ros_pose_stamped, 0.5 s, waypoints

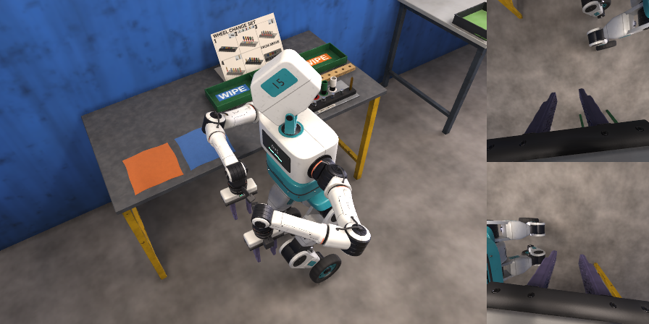R 388 119 987, 0 -1 -100, 99 -11 0, 50. L 410 321 988, 0 0 -100, -99 10 0, 51. Base. Camera 723 894 2264, -28 -59 -76, -85 51 -8
right_pose: {position: {x: 0.3880, y: 0.1195, z: 0.9867}, orientation: {x: 0.744, y: 0.668, z: -0.002, w: 0.002}}
right_gripper: {position: 0.0502}
left_pose: {position: {x: 0.4096, y: 0.3214, z: 0.9883}, orientation: {x: -0.670, y: 0.742, z: 0.000, w: 0.000}}
left_gripper: {position: 0.0505}
base: {forward: 0.0000, left: 0.0000, turn_left: 0.000}

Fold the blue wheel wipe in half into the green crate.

right_pose: {position: {x: 0.3897, y: 0.1184, z: 0.9862}, orientation: {x: 0.744, y: 0.668, z: -0.002, w: 0.001}}
left_pose: {position: {x: 0.4114, y: 0.3202, z: 0.9877}, orientation: {x: -0.670, y: 0.742, z: 0.001, w: 0.000}}
base: {forward: 0.0080, left: -0.0003, turn_left: -0.121}
